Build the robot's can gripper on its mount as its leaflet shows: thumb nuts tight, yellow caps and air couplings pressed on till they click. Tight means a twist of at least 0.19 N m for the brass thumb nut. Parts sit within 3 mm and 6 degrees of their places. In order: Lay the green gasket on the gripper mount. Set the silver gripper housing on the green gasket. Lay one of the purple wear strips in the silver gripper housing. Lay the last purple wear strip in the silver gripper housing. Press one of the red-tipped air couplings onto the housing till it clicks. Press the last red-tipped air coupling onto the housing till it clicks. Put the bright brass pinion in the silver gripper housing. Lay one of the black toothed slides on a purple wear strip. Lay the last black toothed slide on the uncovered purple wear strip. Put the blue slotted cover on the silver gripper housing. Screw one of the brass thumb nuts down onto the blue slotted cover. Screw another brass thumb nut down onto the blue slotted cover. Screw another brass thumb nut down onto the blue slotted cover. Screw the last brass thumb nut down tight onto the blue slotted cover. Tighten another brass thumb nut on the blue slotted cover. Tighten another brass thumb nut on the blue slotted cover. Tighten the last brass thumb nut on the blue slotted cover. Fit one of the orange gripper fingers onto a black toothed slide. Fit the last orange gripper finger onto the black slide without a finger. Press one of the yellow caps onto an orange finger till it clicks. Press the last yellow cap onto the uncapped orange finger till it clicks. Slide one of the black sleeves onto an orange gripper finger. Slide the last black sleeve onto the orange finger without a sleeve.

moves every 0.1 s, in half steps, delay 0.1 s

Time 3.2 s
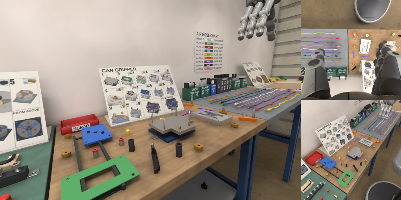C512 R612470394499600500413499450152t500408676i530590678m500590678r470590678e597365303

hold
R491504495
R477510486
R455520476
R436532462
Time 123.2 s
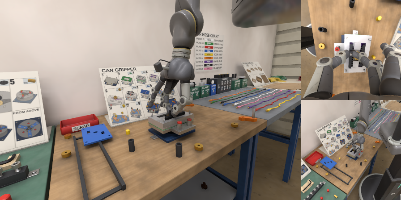C512 R518533365482598499446491584002t500486675i530594676m500512677r470595677e547368374

R501496502496500500500
R503490501492500501500
R503488497492500501500
R504490494492500501500
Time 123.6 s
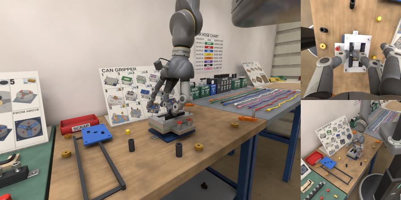C512 R518532365481598495446494584003t500486675i530594676m500512677r470595677e550368375

R504494494
R503496497496500502500
R501498497496500502500
hold
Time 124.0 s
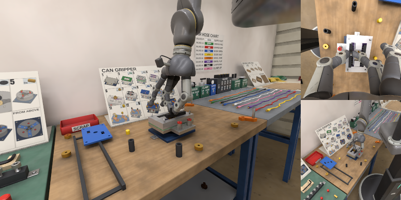C512 R518531364480598492446496584003t500486675i530594676m500512677r470595677e554367377

hold
hold
R498500501502500499500
R497500503504500498500
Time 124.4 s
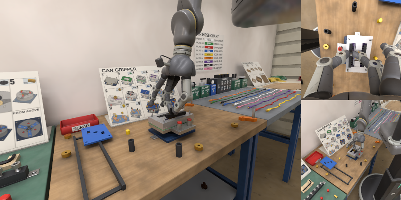C512 R518531364480598491446497584003t500486675i530594676m500512677r470595677e555367378

R496500506506500498500
R496502506507500497500
R496502506507500497500
R493502505507500497500
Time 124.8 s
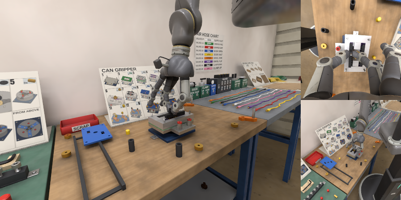C512 R518531365482598495446494584003t500486675i530594676m500512677r470595677e551367375

R497502503506500498500
R500502500
R503502497
R505504496
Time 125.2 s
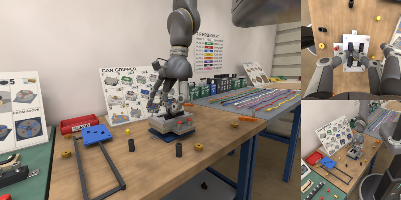C512 R517532365483599498446492584003t500486675i530594676m500512677r470595677e547367372

R502504495
R499502494499500498500
R498502496497500497500
R498502501494500496500
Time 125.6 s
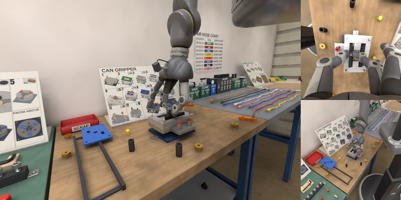C512 R517533364484599498446493584003t500486675i530594676m500512677r470595677e546367372

R502502504494500496500
R504502505494500496500
R504502505
R504502505497500497500
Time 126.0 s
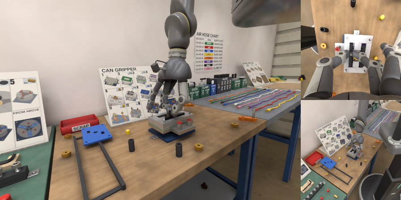C512 R517533365487599494446498584003t500486675i530594676m500512677r470595677e545368372

hold
R497502499497500499500
R495504498497500499500
R497504499
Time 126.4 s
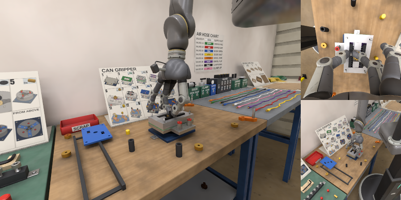C512 R517534365488599492446501584003t500486675i530594676m500512677r470595677e545369373

R498506501499500498500
R498508501497500497500
R500506500
hold
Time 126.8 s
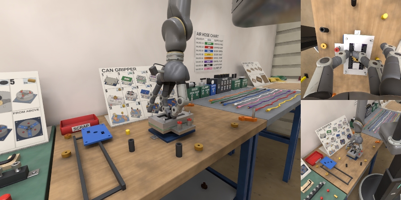C512 R517535365490599490446503584003t500486675i530594676m500512677r470595677e543370373

hold
Rt500509496m500486494
R501500502t500499500m500499500
Rt500498500m500501500
Rt500497500m500502500
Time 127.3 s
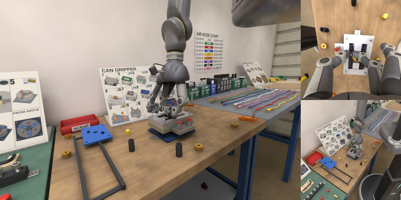C512 R517535365490599489446503584004t500485675i530594676m500513678r470595677e543370373

Rt500497500m500503500
Rt500494500i500509496m500506500r500509496
Rt500493500i500516492m500506500r500517491
Rt500493500i500521488r500521487
